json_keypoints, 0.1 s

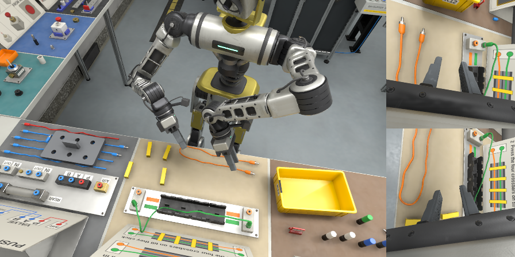R 411 -44 140, 29 64 -71, 68 38 63, 34. L 405 153 121, 28 55 -79, 93 5 37, 34. Base. Camera 826 156 877, -54 -21 -81, -39 92 2
{"right": {"points": [376.3, -120.7, 224.6, 393.0, -54.0, 122.6, 429.8, -33.2, 156.6]}, "left": {"points": [370.7, 86.5, 215.0, 429.7, 153.8, 130.7, 379.5, 151.3, 110.9]}, "base": [0.0, 0.0, 0.000]}

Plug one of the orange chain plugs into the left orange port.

{"right": {"points": [362.3, -114.6, 216.0, 360.1, -41.3, 117.2, 404.4, -24.3, 143.7]}, "left": {"points": [366.5, 100.1, 209.1, 404.2, 176.1, 120.1, 351.0, 173.0, 111.2]}, "base": [0.1, -0.1, 0.000]}
